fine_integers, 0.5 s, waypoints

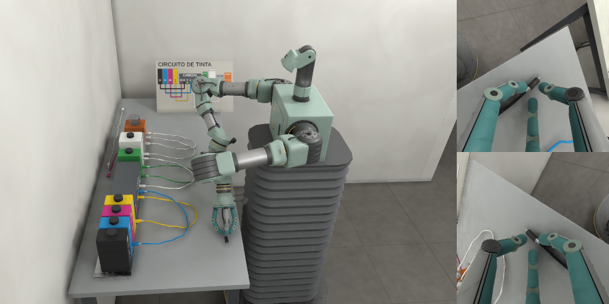R 319 -280 33, -1 -64 -77, 0 77 -64, 24, tips 0 -20 147, 17 10 147, -17 10 147. L 319 234 33, -3 64 -77, -3 76 64, 24, tips 0 20 147, 17 -10 147, -18 -10 147. Base. Camera 470 1367 1181, -11 -82 -56, -99 10 4
31860,-27966,3333,-101,-29479,10712,2363,0,-1969,14662,1712,987,14652,-1721,1016,14658,31860,23405,3271,553,-29343,-10698,2395,0,1951,14662,1738,-986,14684,-1758,-1040,14663,0,0,0

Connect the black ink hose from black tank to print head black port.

31827,-28348,1158,-55,-29530,10697,2491,0,-1941,14710,1765,1193,14725,-1740,1088,14658,31855,23758,1081,539,-29376,-10693,2466,0,1956,14622,1717,-1053,14686,-1780,-1043,14718,8,1,-1
